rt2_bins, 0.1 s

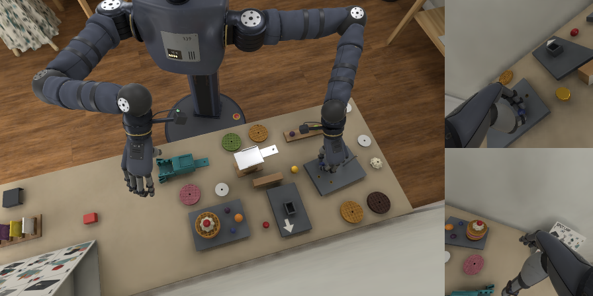R 568 10 261, 0 0 -100, 100 0 0, 96, tips 15 -12 123, 21 106 124, 4 106 125, -13 107 122, -28 104 102. L 402 541 42, 0 0 -100, -91 -42 0, 10, tips 15 -35 124, 24 -58 125, 6 -61 125, -10 -43 56, -22 -42 51. Camera 746 233 932, -37 -6 -92, -13 99 -2

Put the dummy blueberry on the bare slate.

0 128 128 128 128 128 128 0 128 128 128 128 128 128 128 128 128 128 128 128 128 128 128 128 128 128 128 128 128 255 128 128 128 128 128 128 128 128 128 128 128 128 128 128 128
